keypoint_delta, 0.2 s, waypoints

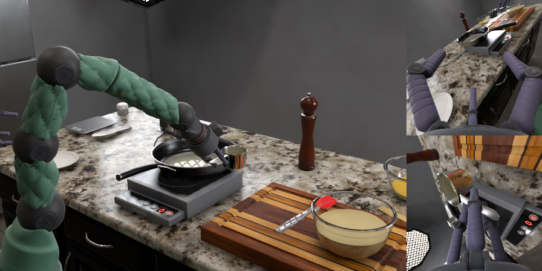R 29 576 1367, 42 75 52, -1 58 -82, 27. L -661 533 1579, 100 7 4, 5 -14 -99, 102. Camera 784, -1 34 94, 100 3 0

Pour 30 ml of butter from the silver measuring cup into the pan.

R466492547471518492474488537 L500500500499500500499500500
